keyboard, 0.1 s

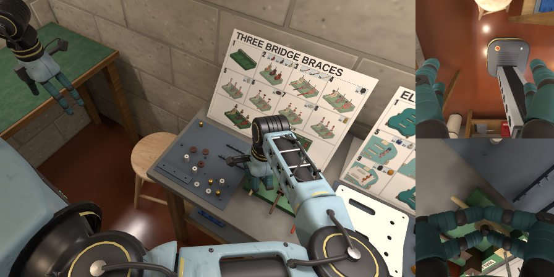R 149 665 346, 1 100 0, -20 0 98, 0, tips 19 -6 107, 19 5 107, -19 10 109, -19 -10 109. L -392 506 500, 0 100 0, 86 0 -52, 112, tips 19 66 131, 19 -66 131, -19 -66 131, -19 66 131. Base. Camera 1553, 2 81 59, 100 -2 0

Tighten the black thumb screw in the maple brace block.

R> z9 thumb 0 -1 0 index 0 2 1 middle 0 2 1 ring 0 -2 0
